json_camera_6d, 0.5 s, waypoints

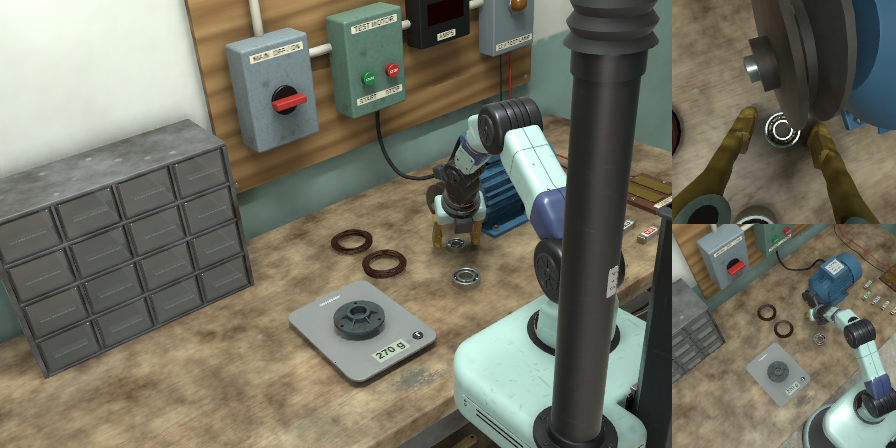R 234 25 1359, 8 53 85, 99 -11 -2, 58. Camera 758, -11 -86 -50
{"arm": {"position": [0.234, 0.025, 1.359], "rotation": [-0.085, -0.842, 0.533, 0.993, -0.115, -0.022], "gripper": 0.058}}

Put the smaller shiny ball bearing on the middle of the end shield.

{"arm": {"position": [0.234, 0.028, 1.365], "rotation": [-0.087, -0.846, 0.526, 0.993, -0.116, -0.022], "gripper": 0.018}}
